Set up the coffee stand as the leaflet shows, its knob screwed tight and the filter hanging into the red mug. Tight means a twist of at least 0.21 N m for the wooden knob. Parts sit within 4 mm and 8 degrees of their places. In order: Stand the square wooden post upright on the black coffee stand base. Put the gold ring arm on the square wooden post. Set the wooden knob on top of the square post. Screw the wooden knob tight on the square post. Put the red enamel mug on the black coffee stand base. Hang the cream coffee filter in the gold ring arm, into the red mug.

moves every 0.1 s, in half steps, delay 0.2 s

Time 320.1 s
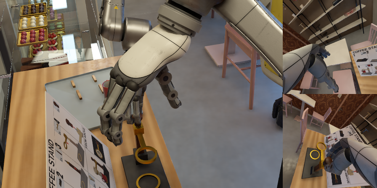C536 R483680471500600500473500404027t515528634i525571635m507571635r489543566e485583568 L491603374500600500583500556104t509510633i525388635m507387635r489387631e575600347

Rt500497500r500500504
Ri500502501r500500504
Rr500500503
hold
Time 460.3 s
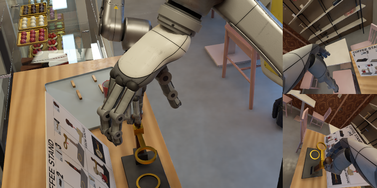C536 R483680471500600500473500404026t515529634i526571635m507572635r489544566e485583568 L491603374500600500583500556104t509510633i525388635m507387635r489387631e575600347

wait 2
Rt500498500i500502500m500501500r500500502
Rm500501500r500500504
Rr500500504
Rt500499500i500501500r500500503
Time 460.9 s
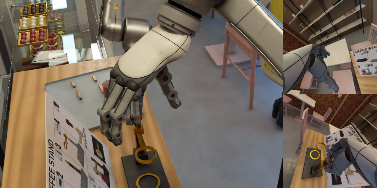C536 R483680471500600500473500404033t515526634i526575635m507576635r489544567e485583568 L491603374500600500583500556104t509510633i525388635m507387635r489387631e575600347

Rr500500502
Rt500503500i500497500m500497500
Rt501504500i500496500m500496500
Rm500496500
Rt500503500i500496500m500496500
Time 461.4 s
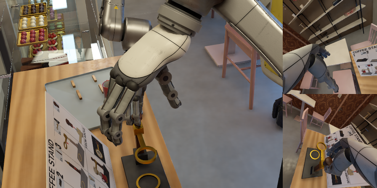C536 R483680471500600500473500404032t515527634i526575635m507575635r489544571e485583568 L491603374500600500583500556104t509510633i525388635m507387635r489387631e575600347

Rt500503500i500496500m500496500
Rt500499500i500501500m500501500
Rt500507498i499498499m500497498r500500499
Rt501515496i499495498m500494497r500500497
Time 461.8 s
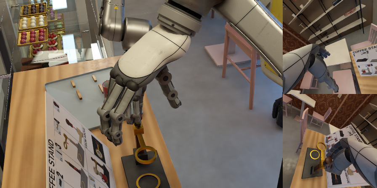C536 R483680471500600500473500404026t515529634i526571635m507571635r489544571e485583568 L491603375500600500583500556104t509510633i525388635m507387635r489387631e575600347

Rt502520494i499491498m499491497
Rt501519494r500500497
Rt501519495i499492498m499491497r500500497
Rt501514496i499494498m500493498r500500497
Rt501514496r500500497
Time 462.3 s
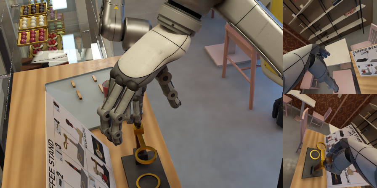C536 R483680471500600500473500404022t516532633i526569635m506570634r489544568e485583568 L491603375500600500583500556104t509510633i525388635m507387635r489387631e575600347

Rt500514496r500501497
Rt500514497r500501497
Rt500507498i499497499m500497499r500500499
Rt500501500i500500501m499500500r500499502
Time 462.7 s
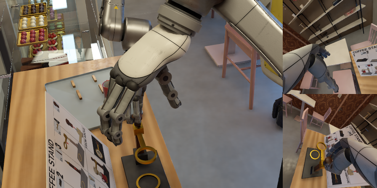C536 R483680471500600500473500404022t515531634i526569635m506570635r489544564e485583568 L491603375500600500583500556104t509510633i525388635m507387635r489387631e575600347

Rt500500499i500501500m500501500
Rt500500499m500501500
Rt500500499i500501500m501501500
Rt500499500i500502500m500502500
Rt499497500i500504500m500504500
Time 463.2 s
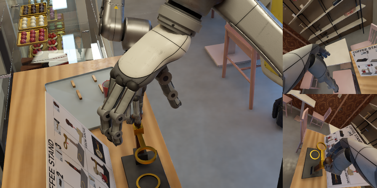C536 R483680471500600500473500404026t515529633i526571635m506571635r489543565e485583568 L491603374500600500583500556104t509510633i525388635m507387635r489387631e575600347

Ri500503500
hold
Ri500502500m500502500r500500503
Rt500499500r500500505
Rt500499501i500502500
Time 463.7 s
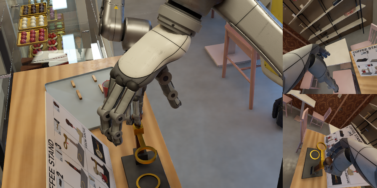C536 R483680471500600500473500404032t515526633i526574635m506575635r489543565e485583568 L491603374500600500583500556104t509510633i525388635m507387635r489387631e575600347

Rt500499501r500500503
hold
Rt500502500i500498500m501497500r500500501
Rt501505500i500496500m501496500r500500501
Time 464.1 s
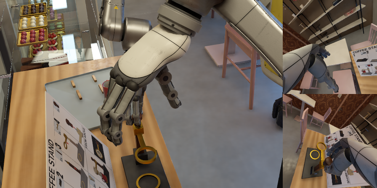C536 R483680471500600500473500404035t514525634i526576635m506576635r489543571e485583568 L491603374500600500583500556104t509510633i525388635m507387635r489387631e575600347

hold
Rt501504500i500496500m500496500
Rt500499500i500497500m500496500
Rt500500499i500501500m500501500
Rt501509498i499498500m500498499r500500499
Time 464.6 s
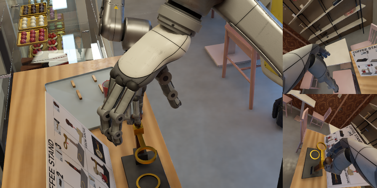C536 R483680471500600500473500404026t515529634i526571635m507572635r489543571e485583568 L491603375500600500583500556104t509510633i525388635m507387635r489387631e575600347

Rt501514497i499496499m499496498r500500497
Rt501511498i499497499m499496499
Rt501511498i500496499m500495499r500500497
Rt501512497i500495499m500494498r500500497
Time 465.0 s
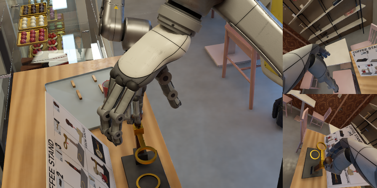C536 R483680471500600500473500404023t515532634i525571635m506571635r489543569e485583568 L491603375500600500583500556104t509510633i525388635m507387635r489387631e575600347

Rt501515496i499493499m500493498r500500497
Rt501515495i499493498r500500497
Rt500508498i499497499m500497499r500500499
Rt500499500i500501500m500501500r500500502
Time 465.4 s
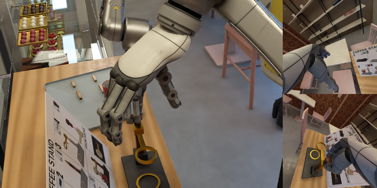C536 R483680471500600500473500404022t515532634i525570635m507570635r489543565e485583568 L491603375500600500583500556104t509510633i525388635m507387635r489387631e575600347

hold
Ri500501500m500501500
Rt500499500i500502500m500501500
Rm500502500
Rt499497500i500504500m500504500
Rt499497500
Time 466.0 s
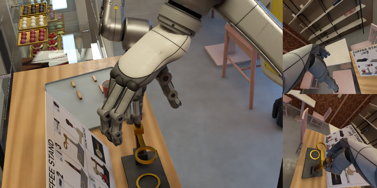C536 R483680471500600500473500404028t515529634i525572635m507572635r489543567e485583568 L491603374500600500583500556104t509510633i525388635m507387635r489387631e575600347

hold
Rm500501500r500500502
Rt500499500i500501500m500501500r500500503
Rr500500503
Rt500499500
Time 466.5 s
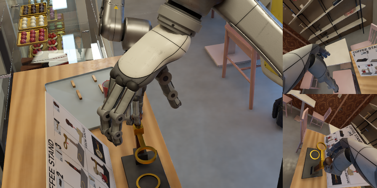C536 R483680471500600500473500404034t515526634i525575635m507576635r489543568e485583568 L491603374500600500583500556104t509510633i525388635m507387635r489387631e575600347

Rr500500501
Rt501503500i500497500m500497500r500500501
Rt501505500i500496500m500496500
Ri500496500m500496500
Rt501504500i500496500m500496500
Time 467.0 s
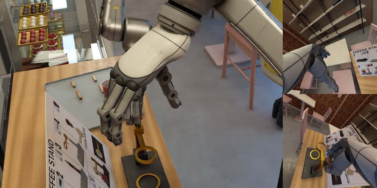C536 R483680471500600500473500404030t515528634i525574635m507574635r489543571e485583568 L491603374500600500583500556104t509510633i525388635m507387635r489387631e575600347

Rt500499500i500499500m500499500
Rt500505499i500499500m500498500r500500499
Rt501514496i499495498m500495497r500500497
Rt502523493i499491497m500491496
Rt502522493i499491497m500491496r500500497
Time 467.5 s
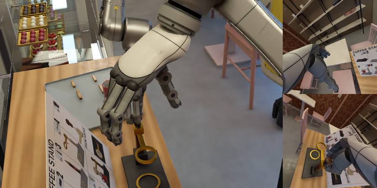C536 R483680471500600500473500404024t515531634i525570635m507571635r489543570e485583568 L491603375500600500583500556104t509510633i525388635m507387635r489387631e575600347

Rt502522493i499490498m499490497r500500497
Rt502521493r500500497
Rt501521493r500500497
Rt501521493r500501497
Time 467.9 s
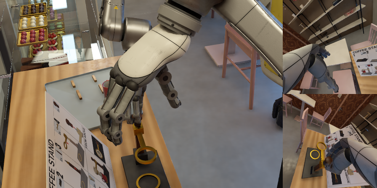C536 R483680471500600500473500404022t516532634i525569635m506570635r489543566e485583568 L491603375500600500583500556104t509510633i525388635m507387635r489387631e575600347

Rt501511497i499495498m500495498r500500499
Rt500501500i500501500m501500500r500500502
Rt500499500m500501500
Ri500501500m500501500
Ri500501500m500501500
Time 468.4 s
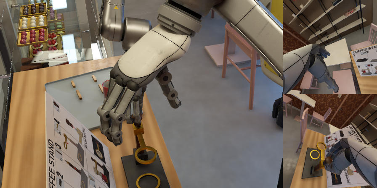C536 R483680471500600500473500404024t515530634i525570635m506570635r489544565e485583568 L491603375500600500583500556104t509510633i525388635m507387635r489387631e575600347

Rt500500499i500502500m500502500
Rt500497500i500504500m500505500
Rt499496500m500504500
Rm500502500
Ri500502500r500500502
Rm500501500r500500503
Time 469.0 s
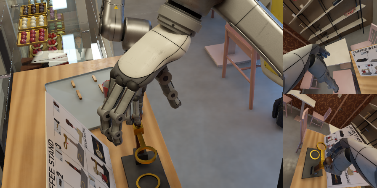C536 R483680471500600500473500404032t515526634i525574635m506575635r489544566e485583568 L491603374500600500583500556104t509510633i525388635m507387635r489387631e575600347

Rr500500504
hold
Ri500501500r500500502
Rt500503500i500498500m500497500
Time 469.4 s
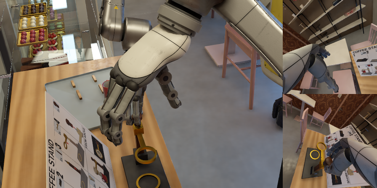C536 R483680471500600500473500404035t514525634i526576635m506576635r489544571e485583568 L491603375500600500583500556104t509510633i525388635m507387635r489387631e575600347

Rt501504500i500496500m500496500
hold
Rt500503500i500496500m501496500
Rt500503500i500496500m501496500
Rt500499500i500499500m500499500
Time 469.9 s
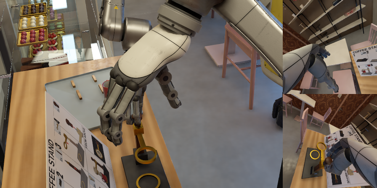C536 R483680471500600500473500404027t515529634i526572635m507572635r489544571e485583568 L491603375500600500583500556104t509510633i525388635m507387635r489387631e575600347

Rt500506499i500498500m500498499r500500499
Rt501515496i499495498m499495497r500500497
Rt502521494i499492498m499492497
Rt501519494r500500497
Rt501515496m500493498r500500497
Rt501514496r500500497
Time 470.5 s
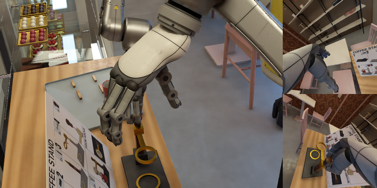C536 R483680471500600500473500404022t516532633i526569635m506570634r489544568e485583568 L491603375500600500583500556104t509510633i525388635m507387635r489387631e575600347

Rt501514496r500500497
Rt501514496r500501497
Rt500514496r500501497
Rt500507498i499497499m500497499r500500499
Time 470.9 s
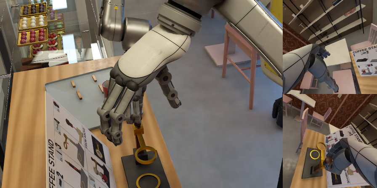C536 R483680471500600500473500404022t515532634i526569635m506570634r489544565e485583568 L491603375500600500583500556104t509510633i525388635m507387635r489387631e575600347

Rt500501500i500499500m500499500r500499502
Rt500499500i500501500m500501500
hold
Rt500500499i500502500m500502500
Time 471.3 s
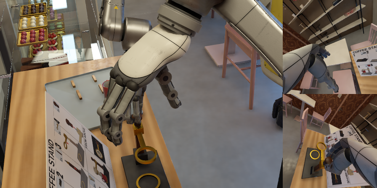C536 R483680471500600500473500404025t515529634i526570635m506571635r489544565e485583568 L491603374500600500583500556104t509510633i525388635m507387635r489387631e575600347

Rt500499500
Rt499497500i500504500m500504500
Rt499497500
Ri500503500r500500501
Ri500502500r500500503
Rt500499500i500502500m500501500r500500505
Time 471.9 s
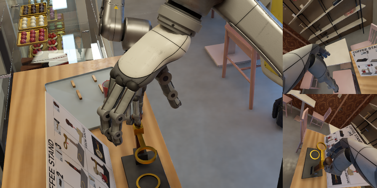C536 R483680471500600500473500404033t515526634i526574635m506575635r489544565e485583568 L491603374500600500583500556104t509510633i525388635m507387635r489387631e575600347

hold
Rr500500503
hold
Rt500502501i500497501m500498501r500500501
